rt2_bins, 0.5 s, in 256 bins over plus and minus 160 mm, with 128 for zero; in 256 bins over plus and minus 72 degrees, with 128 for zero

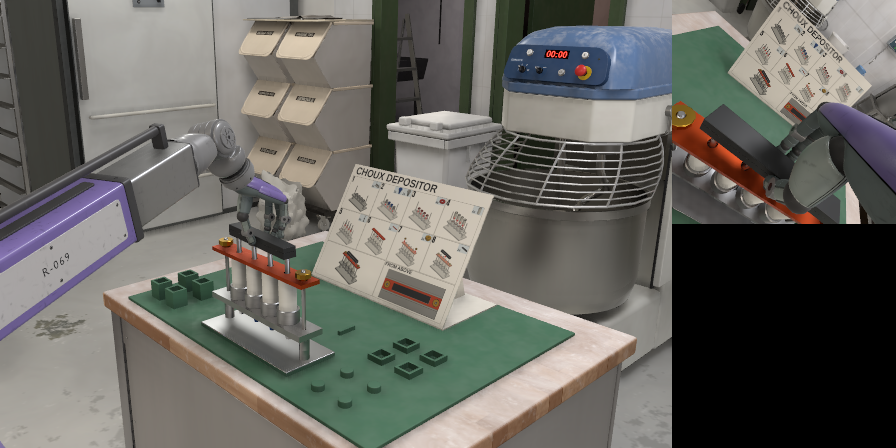R 721 247 1131, 0 0 -100, 100 -1 0, 23, tips 16 24 122, 21 63 122, 4 62 123, -13 62 119, -28 59 108. Base. Camera -36 -784 1550, 65 70 -30, 74 -68 0

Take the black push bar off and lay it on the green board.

0 143 112 150 128 128 128 232 126 128 128 128 128 128 128 128 128 128 128 128 128 128 128 128 128 128
